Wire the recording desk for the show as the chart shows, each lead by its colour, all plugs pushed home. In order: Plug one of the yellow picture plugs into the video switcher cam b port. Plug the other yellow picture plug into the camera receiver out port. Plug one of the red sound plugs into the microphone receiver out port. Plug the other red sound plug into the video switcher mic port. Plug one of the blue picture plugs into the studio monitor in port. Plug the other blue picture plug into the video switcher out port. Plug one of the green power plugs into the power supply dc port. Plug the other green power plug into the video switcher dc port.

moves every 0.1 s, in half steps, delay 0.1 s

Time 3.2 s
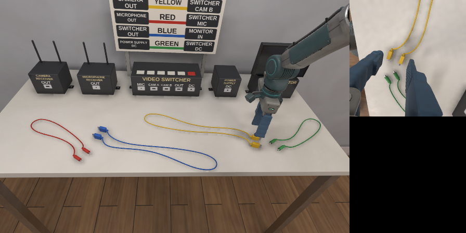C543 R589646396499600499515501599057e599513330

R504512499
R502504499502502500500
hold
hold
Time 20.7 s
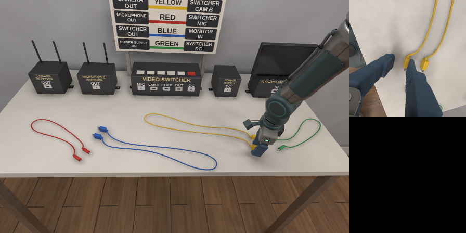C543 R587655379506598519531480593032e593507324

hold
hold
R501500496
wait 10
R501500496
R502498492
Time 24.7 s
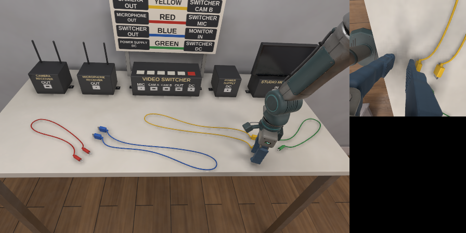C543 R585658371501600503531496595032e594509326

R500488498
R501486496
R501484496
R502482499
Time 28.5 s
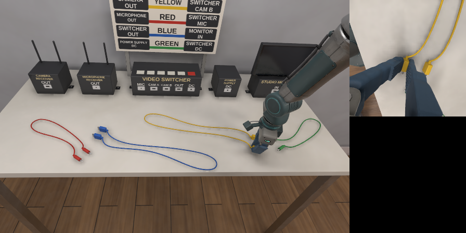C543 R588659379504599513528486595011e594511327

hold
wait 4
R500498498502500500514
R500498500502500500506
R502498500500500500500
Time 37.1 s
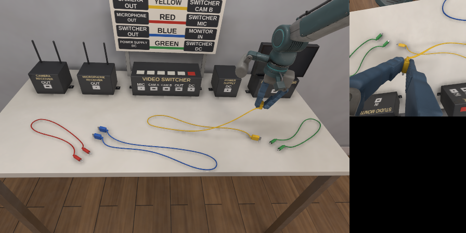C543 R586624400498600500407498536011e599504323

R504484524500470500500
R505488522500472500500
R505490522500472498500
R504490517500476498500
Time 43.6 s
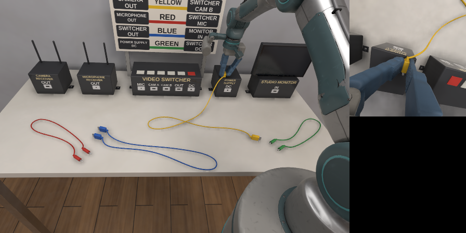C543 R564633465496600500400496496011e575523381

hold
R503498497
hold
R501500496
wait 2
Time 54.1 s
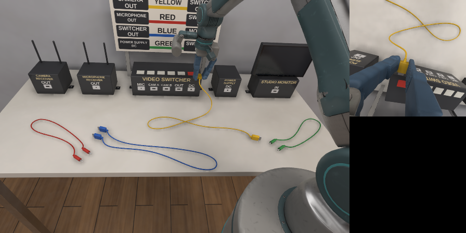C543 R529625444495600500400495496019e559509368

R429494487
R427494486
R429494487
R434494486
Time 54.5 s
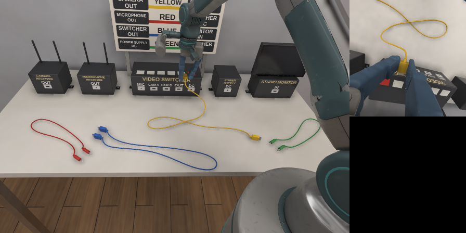C543 R513625441495600500400495496019e551511367

R439494487
R449494489
R457496491
R468496494
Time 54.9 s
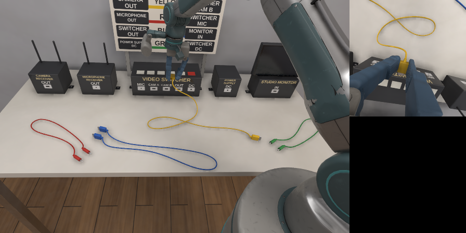C543 R501624439495600500400495496019e545514366

R479498495
R489496495
hold
hold
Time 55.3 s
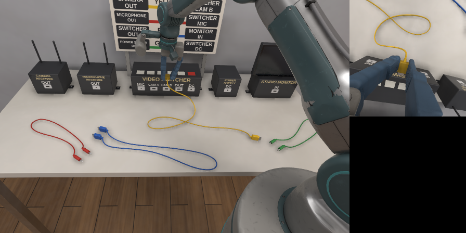C543 R496624439494600500400494496019e542515365

R502498499
hold
R502506499e499514504
R501518496e499528504
R501534496e499544504
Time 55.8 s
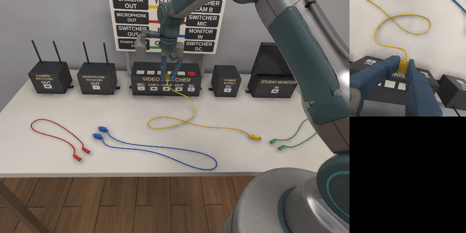C543 R496625439494600500400494496019e542516365

R501546496e497552503
R502552499e497554505
R502546499e499550506
R500538498e499546504
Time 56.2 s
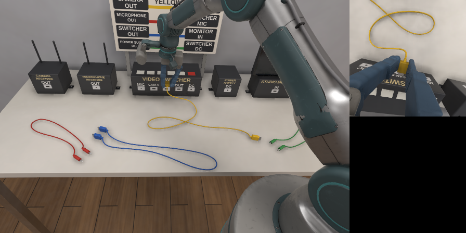C543 R496633439494600500400494496019e542525366

R501532496e500544502
R501536496e500546502
R502540499e499548504
R500538498e499548504
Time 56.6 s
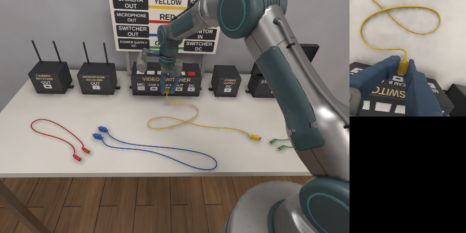C543 R496642439494600500400494496019e542534366

R500534498e500546502
R501524496e500542500
R503512497
hold
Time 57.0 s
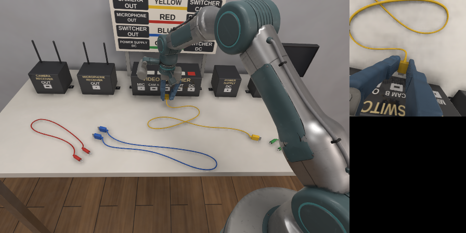C543 R496651439494600500400494496019e542542365

hold
R500498498
hold
hold
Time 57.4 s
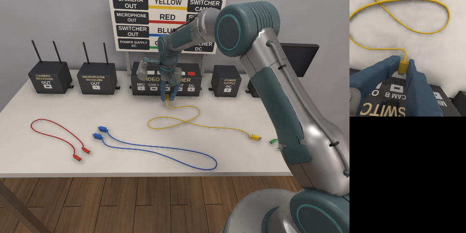C543 R496652439494600500400494496019e542543365

R502498500
R501498502
R500498508
R501498513
R500496516500500498500
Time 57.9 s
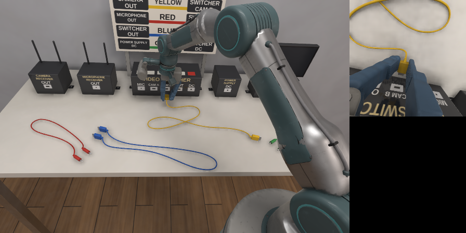C543 R496652440494600500400494496019e542544366

R499496520
R499496522500500498500
R501498523
R501496519
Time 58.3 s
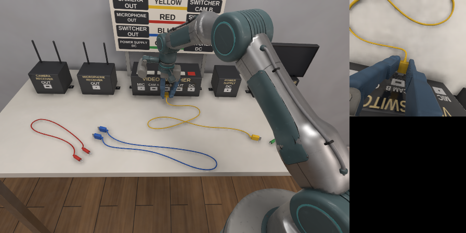C543 R496652444495600500400495496019e541548369

R501498515
R499498512500500498500
R500498508500500498500
hold
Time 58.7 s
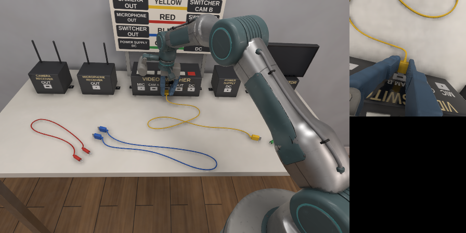C543 R496652448496600500400496496019e541552371

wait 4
R500496498
hold
R502496500
hold
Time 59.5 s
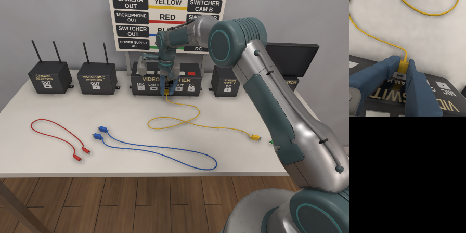C543 R496652449497600500400497496019e541553371

R502496500
R500496500
R500496500
hold
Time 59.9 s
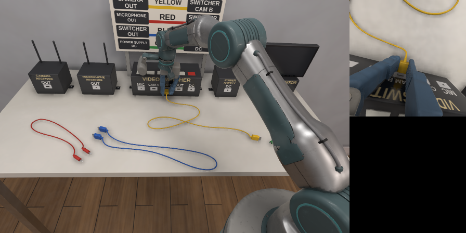C543 R496652450497600500400497496019e541553372

R502496500
hold
R502496500
R501496502
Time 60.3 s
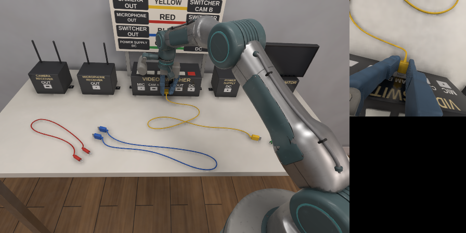C543 R496652450497600499400497496019e541554372

hold
R501496504
hold
R500496498500500500500
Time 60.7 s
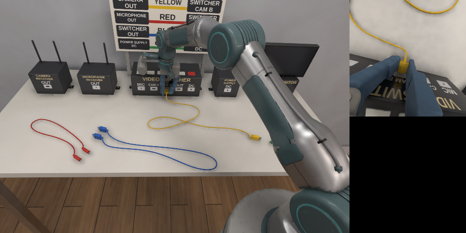C543 R496652451497600499400497496019e540555372

hold
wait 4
R501496496502500500500
R503496497
hold
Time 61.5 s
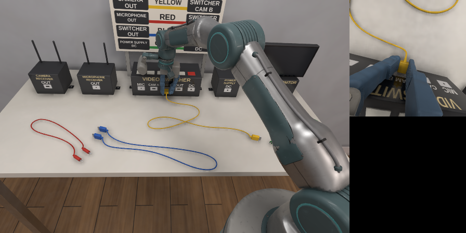C543 R496652451497600499400497496019e540554372

R502496499
hold
hold
R502496500
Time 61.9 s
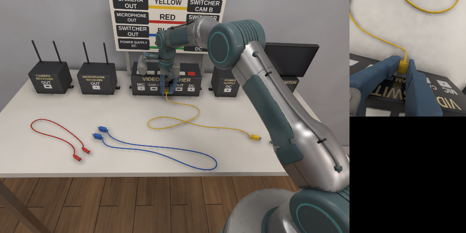C543 R496652451497600499400497496019e541554372

hold
R501496502
hold
R501496504
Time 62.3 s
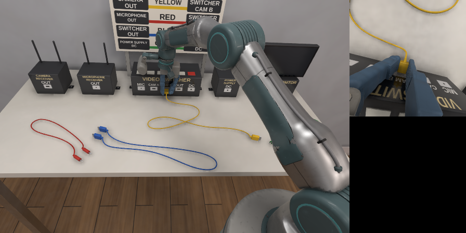C543 R496652451497600499400497496019e540555372

hold
R501496504
R503496505
R502496507
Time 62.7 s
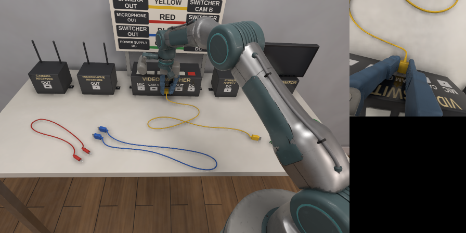C543 R496652451497600499400497497019e540555372

hold
R502496507
hold
R502496509
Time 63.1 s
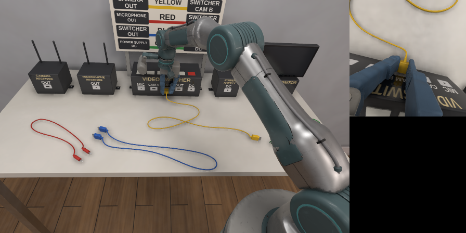C543 R496652451497600499400497497019e540556373

hold
hold
R503498505
R502498507
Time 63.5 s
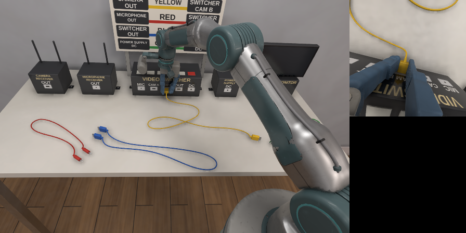C543 R496652452497600499400497497019e540556373

hold
R502496507
hold
hold
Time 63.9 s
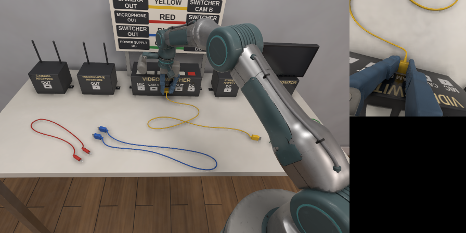C543 R496652452497600499400497497019e540557373

R503496505
R503496503
R502496499
hold
R503496497
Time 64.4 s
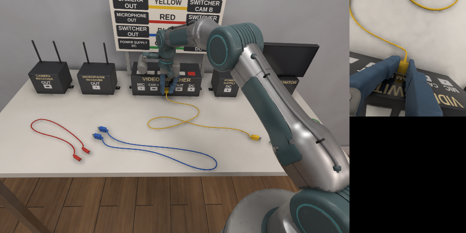C543 R496652452497600499400497496019e540556373

hold
hold
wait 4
R503496495
hold
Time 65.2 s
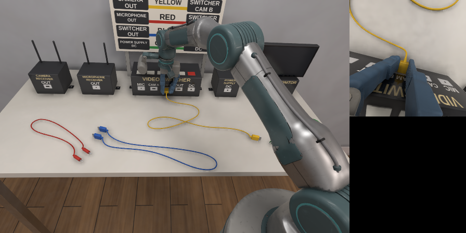C543 R496652452497600500400497496019e541555373

R502496492
hold
hold
hold
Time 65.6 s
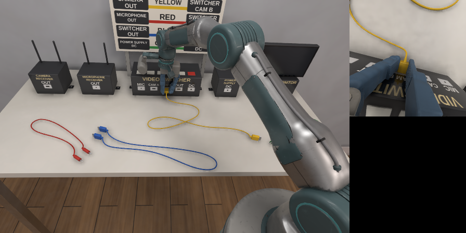C543 R496652452496600500400496496019e541555373

hold
R501496494
R501496496500500500515
R501496496500500500510
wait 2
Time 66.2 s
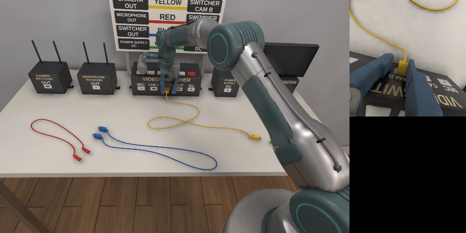C543 R496652452497600500400497496031e541555373

hold
R500498498
R499498498
R499496498
R497492495
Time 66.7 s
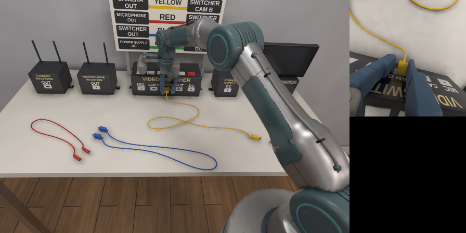C543 R495652452497600500400497496029e540556373

R500484494
R500476490
R501470486
R500468482
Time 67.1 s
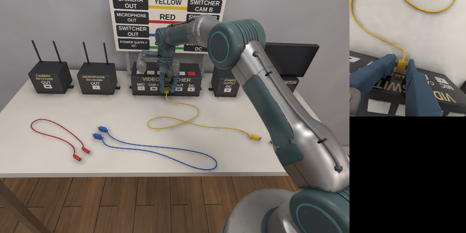C543 R495649451496600500400497496029e540554372

R501468478
R504472474
R502480482
hold
